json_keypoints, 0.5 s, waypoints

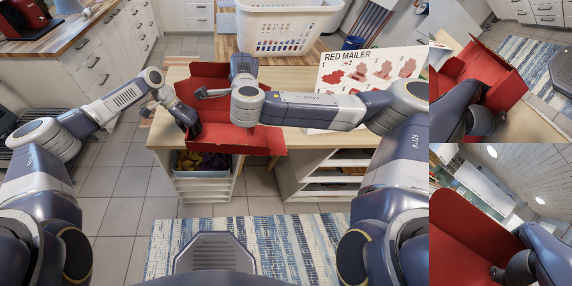R 585 -67 1131, 70 -5 -71, 71 -5 70, 16, tips 15 29 124, 21 58 124, 4 61 124, -12 61 122, -28 66 109. L 514 108 919, 2 6 -100, 30 95 6, 3, tips 16 -51 121, 20 -70 125, 4 -68 123, -12 -64 120, -28 -88 110. Base. Head 0 54. Camera 104 0 1424, 58 0 -81, 0 -100 0
{"right": {"points": [501.5, -60.8, 1216.6, 572.6, -66.2, 1118.4, 598.2, -68.0, 1143.5], "thumb": [15.2, 28.9, 123.9], "index": [20.6, 58.2, 124.1], "middle": [4.1, 61.2, 124.5], "ring": [-12.3, 61.0, 121.8], "little": [-27.8, 65.8, 109.3]}, "left": {"points": [511.6, 101.5, 1038.7, 517.8, 119.4, 919.6, 510.9, 97.4, 918.2], "thumb": [16.4, -51.0, 121.4], "index": [20.5, -70.4, 125.1], "middle": [3.7, -67.7, 122.8], "ring": [-11.8, -63.9, 120.3], "little": [-27.7, -87.6, 109.7]}, "base": [0.0, 0.0, 0.000], "head": [-0.001, 0.947]}

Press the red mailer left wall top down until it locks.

{"right": {"points": [521.6, -62.1, 1164.0, 626.3, -70.5, 1105.1, 634.6, -71.2, 1123.3], "thumb": [15.8, 43.7, 120.0], "index": [20.8, 50.7, 122.6], "middle": [4.0, 54.2, 122.7], "ring": [-12.3, 55.4, 121.8], "little": [-27.1, 61.9, 108.9]}, "left": {"points": [511.9, 100.5, 1032.5, 517.5, 118.3, 913.5, 511.5, 99.3, 912.1], "thumb": [11.7, -75.0, 106.3], "index": [20.9, -49.6, 119.2], "middle": [4.0, -61.1, 120.1], "ring": [-11.4, -60.1, 119.2], "little": [-27.8, -87.7, 110.0]}, "base": [0.0, 0.1, 0.000]}
